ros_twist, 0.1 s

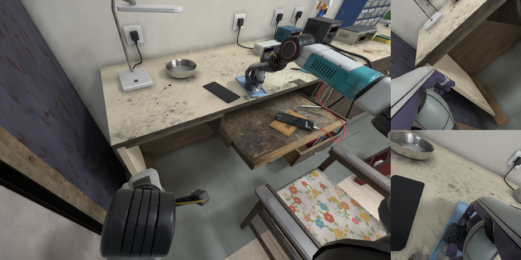R 571 -506 911, 4 21 -98, 98 -22 0, 16, tips 17 23 104, 17 75 105, 7 33 76, -8 30 69, -18 31 61. L 312 -16 860, 0 0 -100, -100 0 0, 93, tips 15 10 122, 21 -103 119, 4 -105 123, -13 -106 119, -28 -101 98. Camera 130 -36 1265, 63 -30 -72, -44 -90 0

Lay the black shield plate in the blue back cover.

right_twist: {linear: {x: -0.003, y: -0.004, z: -0.022}, angular: {x: 0.00, y: 0.00, z: 0.00}}
right_gripper: {position: 0.001}
right_thumb: {thumb_x: 0.000, thumb_y: 0.000, thumb_z: 0.000}
right_index: {index_x: 0.000, index_y: 0.000, index_z: 0.000}
right_middle: {middle_x: 0.000, middle_y: 0.000, middle_z: 0.000}
right_ring: {ring_x: 0.000, ring_y: 0.000, ring_z: 0.000}
right_little: {little_x: 0.000, little_y: 0.000, little_z: 0.000}
left_twist: {linear: {x: 0.000, y: 0.000, z: 0.000}, angular: {x: 0.00, y: 0.00, z: 0.00}}
left_gripper: {position: 0.093}
left_thumb: {thumb_x: 0.000, thumb_y: 0.000, thumb_z: 0.000}
left_index: {index_x: 0.000, index_y: 0.000, index_z: 0.000}
left_middle: {middle_x: 0.000, middle_y: 0.000, middle_z: 0.000}
left_ring: {ring_x: 0.000, ring_y: 0.000, ring_z: 0.000}
left_little: {little_x: 0.000, little_y: 0.000, little_z: 0.000}
